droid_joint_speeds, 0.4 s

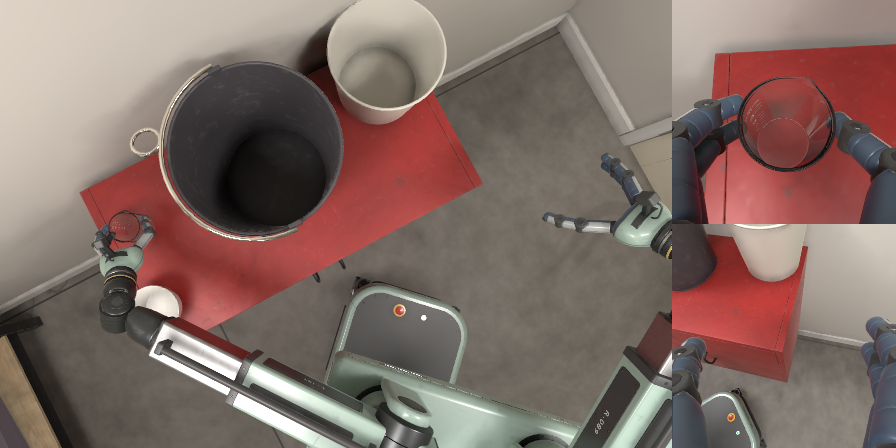R joints 2 109 55 42 -83 33, 590 -27 1211, 38 66 -65, 87 -50 0, 126, tips 0 -75 146, 12 74 147, -12 74 147. L joints 83 83 147 41 -54 28, 264 839 983, 59 45 -67, 60 -80 0, 68, tips 0 45 146, 12 -39 147, -12 -40 147. Torso joints 703. Camera 357 382 2025, 5 0 -100, 29 -96 2

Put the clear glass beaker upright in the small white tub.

[0.00, 0.00, 0.000, 0.00, 0.00, 0.00, 0.00, 0.000, 0.000, 0.000, 0.000, 0.000, 0.000, 0.000, 0.000, 0.000, 0.00, 0.00, 0.000, 0.00, 0.00, 0.00, 0.61, 0.000, -0.031, -0.003, 0.000, 0.023, -0.003, 0.000, 0.021, -0.003, 0.000]
